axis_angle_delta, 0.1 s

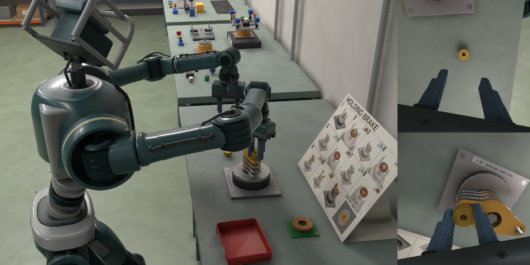R 527 -42 136, 0 0 -100, -40 92 0, 28. L 528 196 165, 0 0 -100, -88 48 0, 47. Base. Camera -27 -1226 883, 27 85 -46, 95 -31 -1

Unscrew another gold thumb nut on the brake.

right position: -0.1 0.0 -0.1; rotation: 0.00 -0.01 -1.00 26.7; gripper: 4.3
left position: 0.0 0.0 0.0; rotation: 0.31 -0.54 0.79 0.1
base: 0.0 0.0 0.0
